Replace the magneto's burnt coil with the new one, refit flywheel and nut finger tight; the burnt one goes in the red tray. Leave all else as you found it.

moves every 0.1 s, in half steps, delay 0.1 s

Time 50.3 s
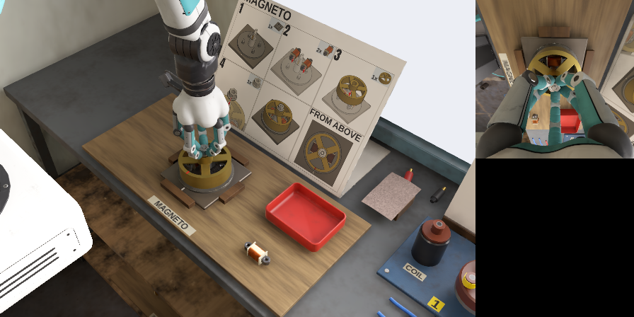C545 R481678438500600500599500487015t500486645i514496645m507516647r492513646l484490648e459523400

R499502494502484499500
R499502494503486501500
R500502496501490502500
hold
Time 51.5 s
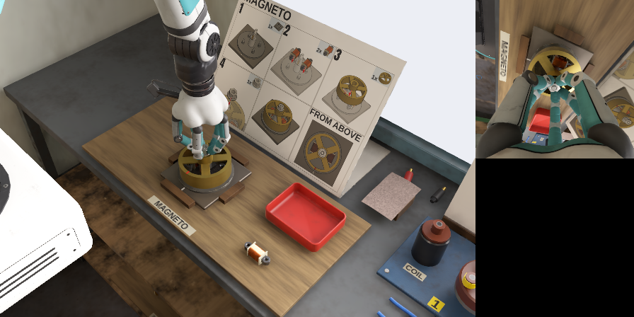C545 R481678438500600500596500529016t500486645i514497645m501519647r492513646l486486647e459523400

R502500495501466502500
R502500495500466500500
R502500495500466500500i466510470m487462467l534527466
R502500495499466503500
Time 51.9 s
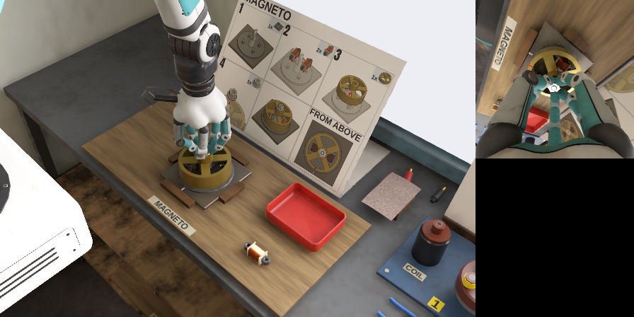C545 R481678439501600500586499551014t500486645i513497645m501516645r491512646l489484646e458523400

R501500493499466503500t500526481m487467470r523469468l532529467
R502500495500466500500l530530468
R502500495500466500500l527525471
R504500494498468501500
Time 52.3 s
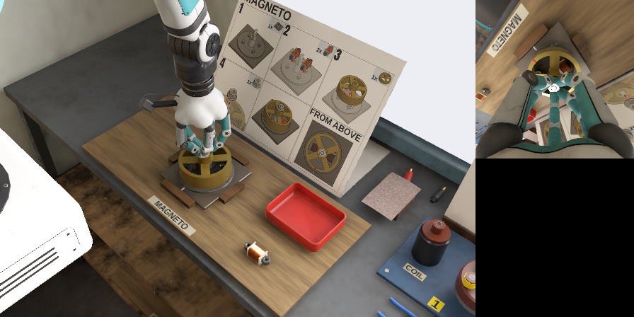C545 R481678438501600500571499571014t500486645i513497645m500516645r490512646l493485644e458523400

R504500494498468501500
R504500494498466501500r524470467l528524471
R504500494498466501500
R505500496500468500500
